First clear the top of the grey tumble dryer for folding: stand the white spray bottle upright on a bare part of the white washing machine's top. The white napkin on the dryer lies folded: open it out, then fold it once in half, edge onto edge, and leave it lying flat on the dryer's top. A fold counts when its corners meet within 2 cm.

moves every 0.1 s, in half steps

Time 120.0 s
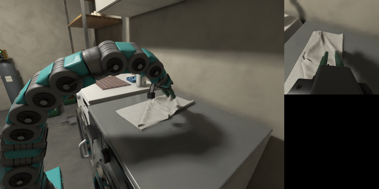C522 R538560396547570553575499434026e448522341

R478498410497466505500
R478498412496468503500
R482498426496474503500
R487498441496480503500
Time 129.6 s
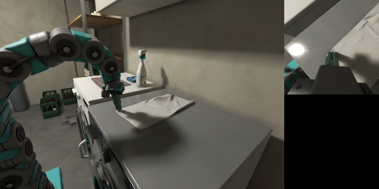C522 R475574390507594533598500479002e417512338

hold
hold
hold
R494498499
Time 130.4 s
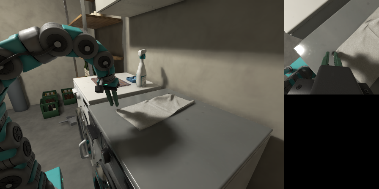C522 R469567391509593535597499478016e412511337

R510442511520514497500
R534458523523520494500
R565478540517526493500
R587488553509530494500
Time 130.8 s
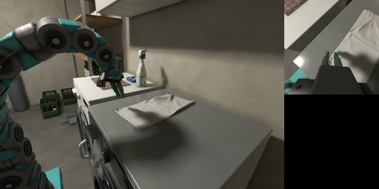C522 R479559398519588544592499462016e413510337

R596494556508530497500
R596494558509530494497
R596494556509532494500
R594494556509532494500
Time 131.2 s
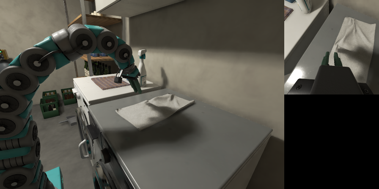C522 R500558410530585543581500442015e425512350

R594492556509532492500
R594498556509532491500
R596504556510530486500
R594510556512530484497
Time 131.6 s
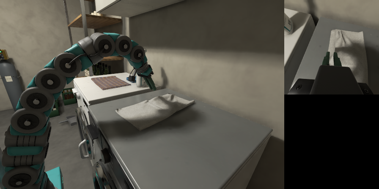C522 R521559422545581538566499425009e437517364

R594512554511532482500
R594510554513532482500
R591512552513530482500
R586512547511528482500
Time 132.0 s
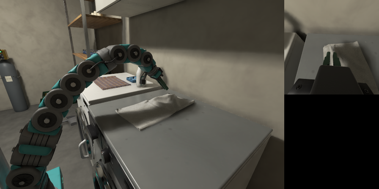C522 R541562434561572532547499412009e447526378

R569508538510524486500
R547506527506516489500
R524500512
R509498503
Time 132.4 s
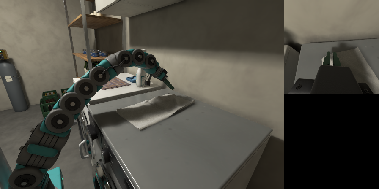C522 R550563439568568527538499407009e454533386

R504500497502502500500
hold
R500500498
hold
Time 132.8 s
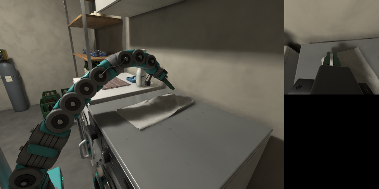C522 R550563439569567527537500407009e454533386

hold
R508508485497496507522
R514518471494494513537
R514528471494496515500
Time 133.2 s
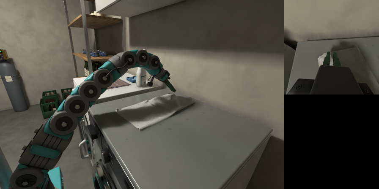C522 R551566436564572527539500408009e459534384

R509524478498496511500
R504530485
R501530494498500502500
R498516498
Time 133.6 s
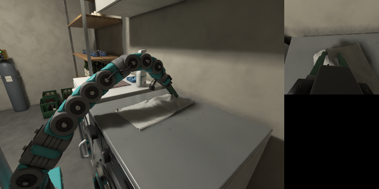C522 R553573434560575527541500409045e461535383

hold
hold
hold
hold
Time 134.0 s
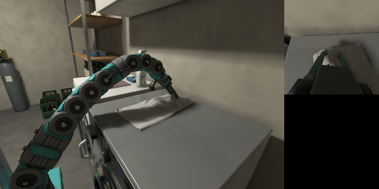C522 R553573434560575527541500409046e461535383

R500502498
R500506498
R500506498
R498506498
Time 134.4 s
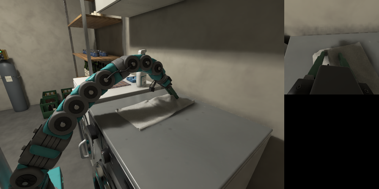C522 R553574434560575527541500409046e460535383

R498508498
R500498498500500500500
hold
hold
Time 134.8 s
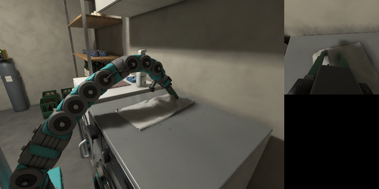C522 R553574434561575527540500409046e460535383

hold
hold
hold
R500500498
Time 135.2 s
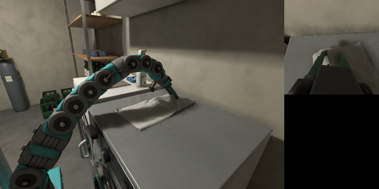C522 R553574434561575527540500409046e460535383

R500502500500500500508
R498502502
R497502505498500500516
R495502509
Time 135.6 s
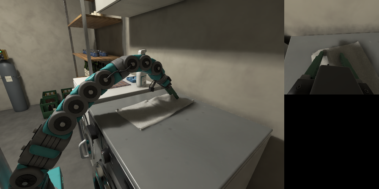C522 R552574435561575527540500409060e460535383

R495502509500500500514
R495502507
R495502507500500502508
R495502507
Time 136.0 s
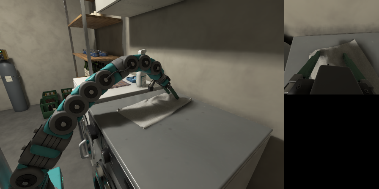C522 R551574437560575527540501409077e460536384

R497502505498500500500
R496502503
hold
hold
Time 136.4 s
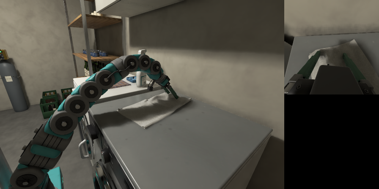C522 R551574438561575527540500409077e460536385

hold
R498474502500500498490
R493450509501502496490
R483456523505504491460
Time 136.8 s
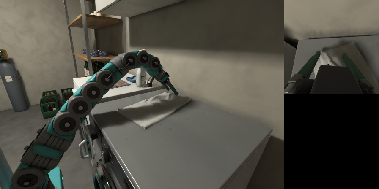C522 R550567439563573527539500408072e460536386

R477480532506506487460
R481494523505504491460
R491492508501500496463
R500500498
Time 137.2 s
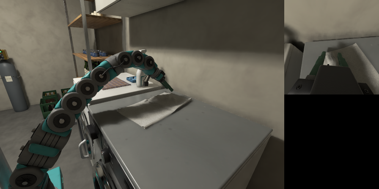C522 R547566444567569527538500407036e454534389

hold
hold
hold
hold
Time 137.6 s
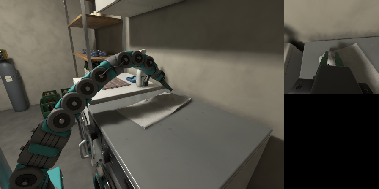C522 R547566444567569527538500407022e453534389

R496510513500500502496
R492522526499500504500
R493528521
R495524507
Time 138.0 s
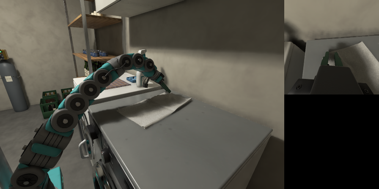C522 R546572448566571526538500407018e455537392

R496512499
hold
R500498498
hold
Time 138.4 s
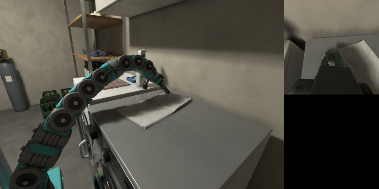C522 R546573448566571527538500407018e453537392

hold
hold
hold
R500502498
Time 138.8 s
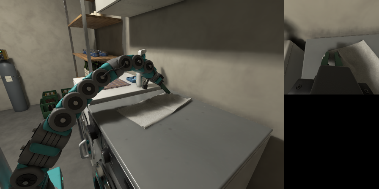C522 R546573448566571527538500407018e453537392

R500504498
R500506498
R500508498
R500510498
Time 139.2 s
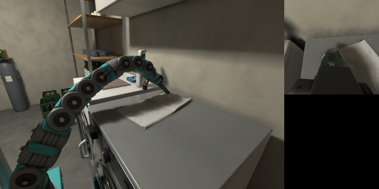C522 R546574448566570527538500407018e453537392

R500512498
R500498498
hold
hold
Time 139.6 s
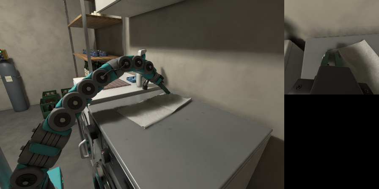C522 R546574448566570527538500407018e453537392

hold
hold
hold
R499500496500500502493
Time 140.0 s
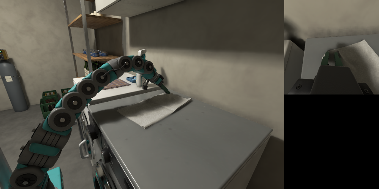C522 R546574448566571527538500407018e453537392

hold
R500500498500500500493
hold
hold
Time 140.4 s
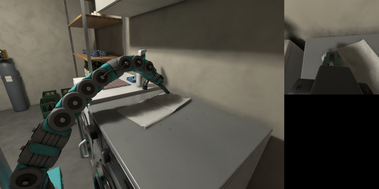C522 R546574448566571526538500407011e453537392

hold
R500500498500500500497
R500500498500500500497
hold
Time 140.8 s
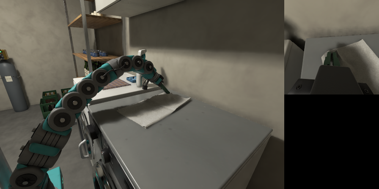C522 R546574448566571526538500407006e453537392

hold
R500500498500500502495
hold
hold
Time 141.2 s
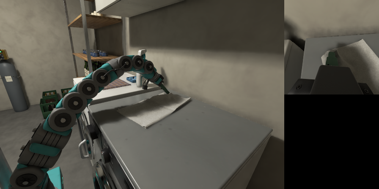C522 R546574448565571526538500407000e453537392

hold
hold
hold
R502486498500500500507
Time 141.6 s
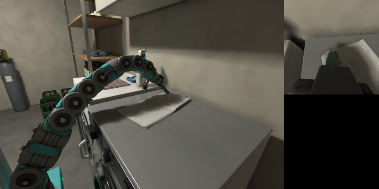C522 R546574448565571526538500407000e453537392

R502476498500500500523
R503472491
R505478481502498500540
R508482474502496502540
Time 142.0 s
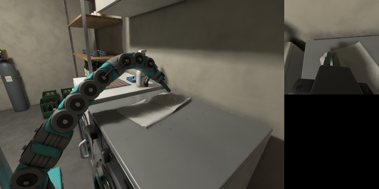C522 R547569446565571527539500408011e455536390

R509490470502494502540
R507496481502496500534
R501498492
hold
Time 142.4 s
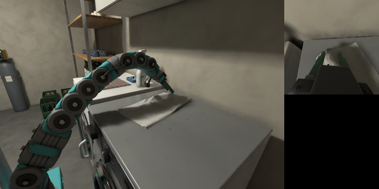C522 R548568443564571530541501409047e455534387

hold
hold
R499498496
hold
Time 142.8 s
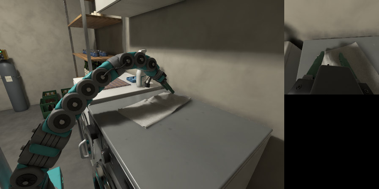C522 R548569443564571529541501409050e455534387

R499496496
hold
R499498496
hold
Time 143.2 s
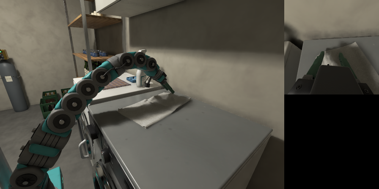C522 R548568442564571529541501409050e455534387

hold
hold
R503506495499500504500
R505516493497500507500
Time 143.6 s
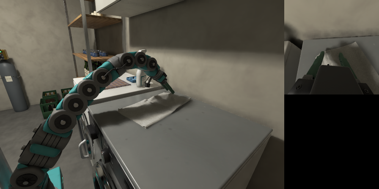C522 R548570442563572529541501409050e456535387

R505522493497500507500
R503516493499500504500
R501506496
hold
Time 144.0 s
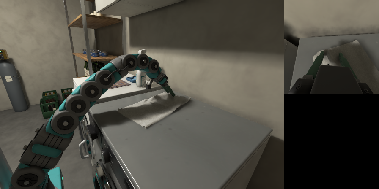C522 R549573442561574528541501409050e459536387

hold
hold
R500500498
R500502498
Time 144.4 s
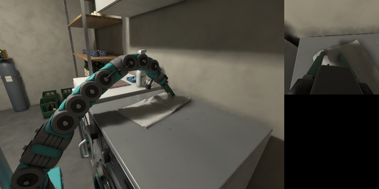C522 R549573442561574528541501409050e459536387

R500506498
R499506496
R499506496
R500508498
